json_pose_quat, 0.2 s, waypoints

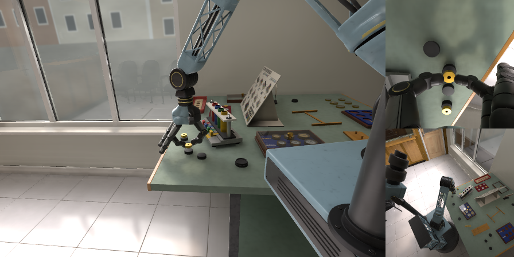R 582 379 39, 0 0 -100, -8 100 0, 21, tips 0 -24 158, 30 112 168, 0 20 160, -30 113 167. Base. Camera -233 431 441, 92 -9 -38, -11 -99 -5
{"arm": {"position": [0.582, 0.379, 0.039], "rotation": [0.001, -0.040, 0.999, 0.000], "gripper": 0.021, "thumb": [0.000, -0.024, 0.158], "index": [0.030, 0.112, 0.168], "middle": [0.000, 0.020, 0.160], "ring": [-0.030, 0.113, 0.167]}, "base": [0.000, 0.000, 0.000]}

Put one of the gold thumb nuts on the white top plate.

{"arm": {"position": [0.583, 0.375, 0.064], "rotation": [0.001, -0.058, 0.998, 0.001], "gripper": 0.006, "thumb": [0.000, -0.018, 0.155], "index": [0.030, 0.106, 0.171], "middle": [0.000, 0.010, 0.156], "ring": [-0.030, 0.110, 0.169]}}
